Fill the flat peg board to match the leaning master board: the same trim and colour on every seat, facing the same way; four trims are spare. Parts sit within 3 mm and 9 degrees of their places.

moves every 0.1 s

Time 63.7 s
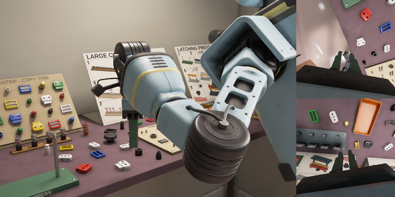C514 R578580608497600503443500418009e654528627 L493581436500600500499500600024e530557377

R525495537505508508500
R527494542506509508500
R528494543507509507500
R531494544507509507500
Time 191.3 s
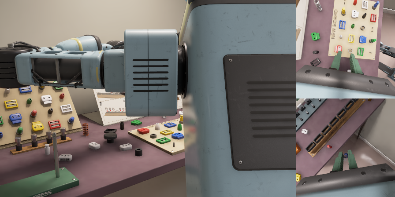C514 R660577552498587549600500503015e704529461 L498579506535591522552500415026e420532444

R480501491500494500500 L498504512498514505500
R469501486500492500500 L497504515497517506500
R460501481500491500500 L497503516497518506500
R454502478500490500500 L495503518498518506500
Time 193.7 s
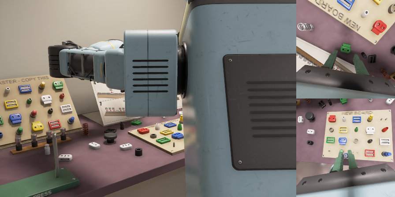C514 R536583492460587530560500580015e626526513 L488592545500600500443500418050e441534484

R454508478500489500500
R463515482500491500500
R475520487500494501500e475511496
R488518493500497501500
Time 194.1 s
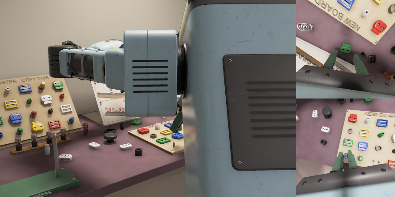C514 R521588485457587524549500587015e609531511 L488592545500600500443500418050e441534484

R497512497
R501507500
R501504500
R501502500
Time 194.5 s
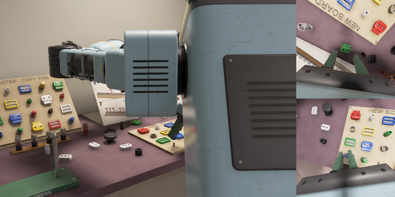C514 R519593483456587524548500588015e608533511 L488592545500600500443500418050e441534484

hold
hold
hold
R501502500 L501513499
R501505500 L502525499500501500500
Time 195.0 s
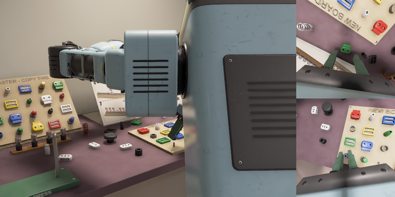C514 R520593483456587524548500588015e608534511 L488594545500600500443500418050e441535484

R501507499 L501524499
R501507499 L499516501
R500507499 L499511501
R499508499 L500508500
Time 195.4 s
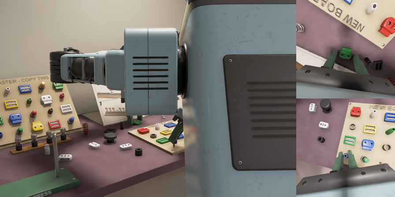C514 R520596483456587524548500588015e608536511 L488602545500600500443500418050e441539484

R500509499 L500504500
R500507499
R500504499 L500500500
hold
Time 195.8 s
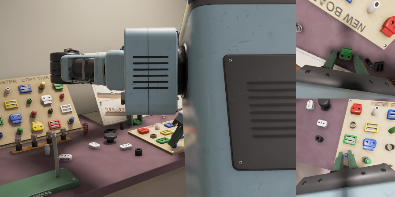C514 R520599483456587524548500588015e608538511 L488603545500600500443500418050e441539484

hold
R500501499500499500514 L500500500500500500479
R500501499500499500511
hold
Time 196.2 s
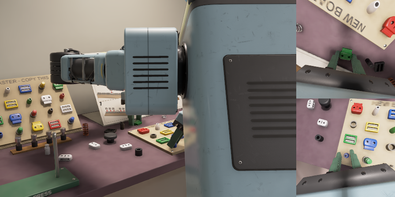C514 R520599482456587524547500588026e608538511 L488603545500600500443500418037e441539484

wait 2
L500500500500500500491
R501495500 L500495500
R501487500 L500485500
R501479501 L500475500
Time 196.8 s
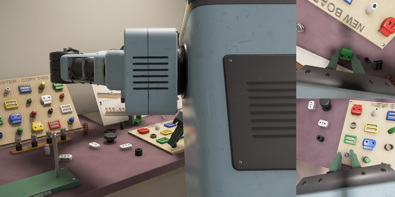C514 R520597483456587524547500588026e608536511 L488600545500600500443500418037e441538484

R501472502e503480501 L501468500
R504472504 L506469500
R510479508 L514474501e506487506
R511488508 L515484501e508490508
